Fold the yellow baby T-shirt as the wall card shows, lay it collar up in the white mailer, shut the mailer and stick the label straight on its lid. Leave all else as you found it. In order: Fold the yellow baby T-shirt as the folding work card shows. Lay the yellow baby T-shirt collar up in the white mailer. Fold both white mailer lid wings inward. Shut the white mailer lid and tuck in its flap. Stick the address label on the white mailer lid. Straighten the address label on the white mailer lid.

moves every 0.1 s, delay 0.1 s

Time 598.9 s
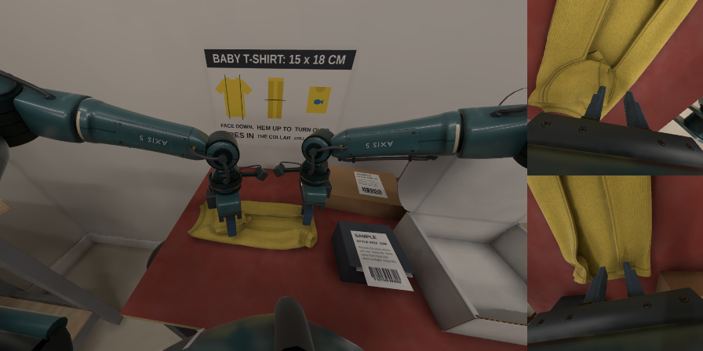C538 R533600333499600490508510599028e591518299 L481594321500600490523490403032e415515310 E507538

R500494500502495500500 L496494501501496499500
R499489499503491500500 L493488503503492499500
R499487499504489500500 L492485504504490500500e492489491
R500489499504488500505 L493486505503490501500e492488491
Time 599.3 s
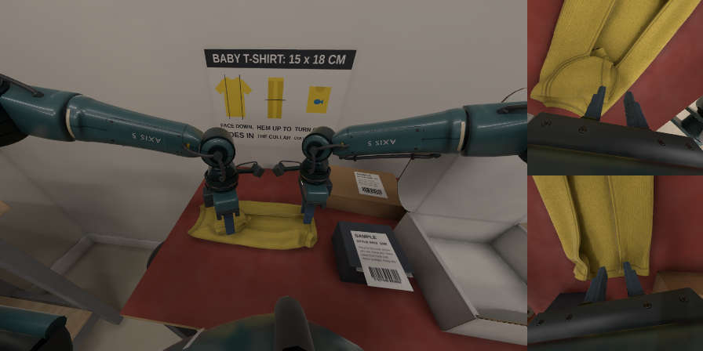C538 R533598333500600493501507600028e592517299 L479592322501600492529492405032e412514308 E507538

R500491497503489501500 L494488506503490500500
R499492497503489500500 L494490507503489500500
R498493497503488500497 L496492507503489500500
R497495497503487500500 L499493508502489501500
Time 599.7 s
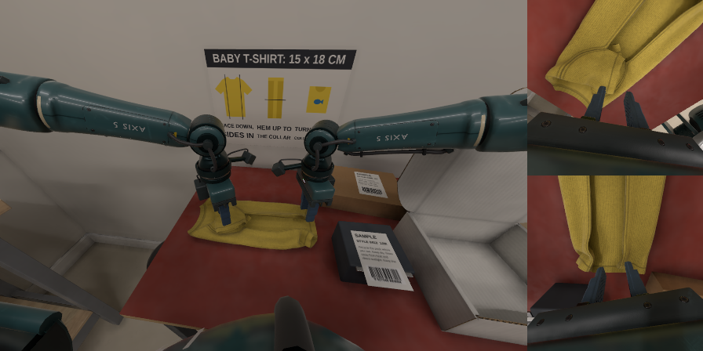C537 R533594332500600498484502599033e594514297 L477586324502600497544497410032e409510305 E507538

R497496496502486499500 L501495510500487501500
R496496495502485498500 L502497511499485501500
R494497494502485498500e495494500 L503497513498484502500
R493498493501484498500e494493500 L503497515498484502504
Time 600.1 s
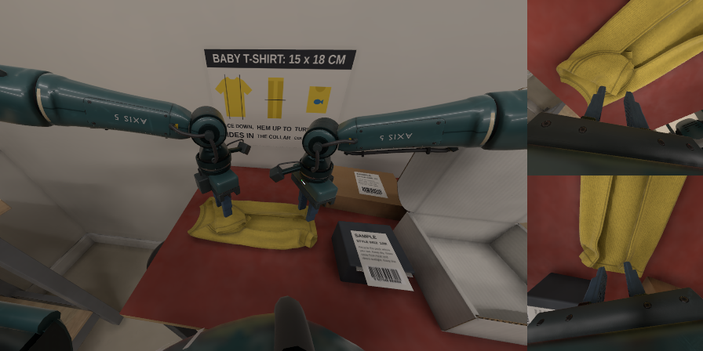C538 R532592331501600502463498593030e594513296 L477584328501600498561498421032e411508305 E507538

R492499491501484498500e494496501 L503497516498484502500
R492499491501484498503 L503498517498484502500
R492498491501484498500 L503498518498484501497
R491498491501484498500 L503498518499484501500
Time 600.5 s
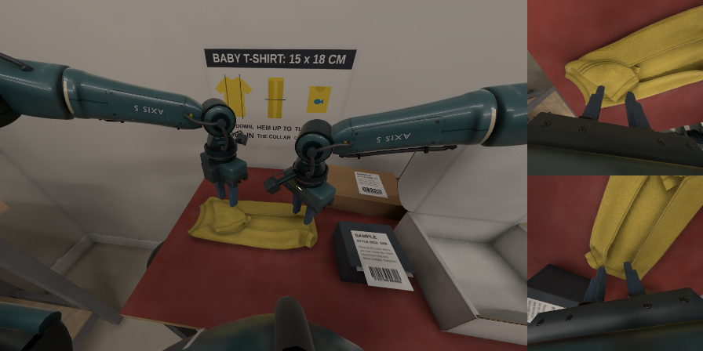C537 R529591327504600505441498581030e591511297 L479582335499600495579498438036e416508308 E507538

R491498492502484498500 L503498515499484502500
R492499493502484498500 L504499513498485502500e514498505
R493501493501485498500 L505500511498487501500
R493502494502485499500 L506501509499489501500
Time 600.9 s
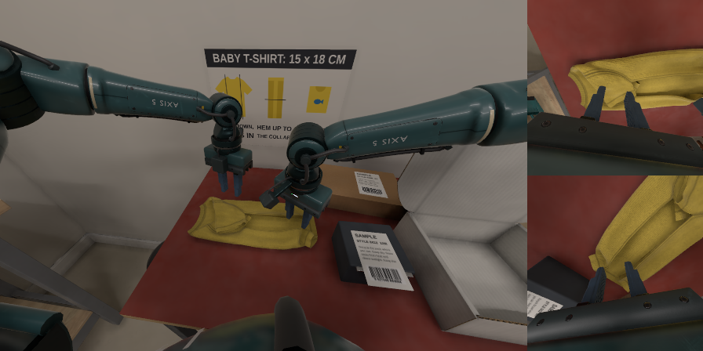C537 R525590325505600508425498566033e589510297 L481582341498600492590498457033e421508310 E507538

R493503494502485500500 L510502507499491502500
R493505494502486500500 L516501505499493502500
R493507494503486500500 L522501503499494501500
R493508495503486500500 L524502502499494501500
